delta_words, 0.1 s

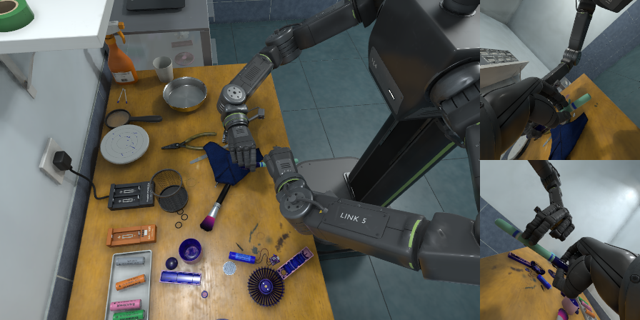R 34 604 351, 16 71 -68, 14 -70 -70, 0, tips 13 31 88, 15 46 93, 5 38 53, -9 36 47, -18 35 43. L 102 589 369, -9 86 50, 17 51 -85, 6, tips 15 -29 104, 21 -47 105, 7 -48 106, -9 -36 47, -18 -35 43. Camera 721, 1 84 54, 100 -1 0

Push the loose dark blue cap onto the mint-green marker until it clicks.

R right 2 tipaway 0t505511495i502489493m500500500r500500500l500500500 L left 2 near 1 tipaway 0 open 1t500500500i500499500m500499500r500500500l500500500
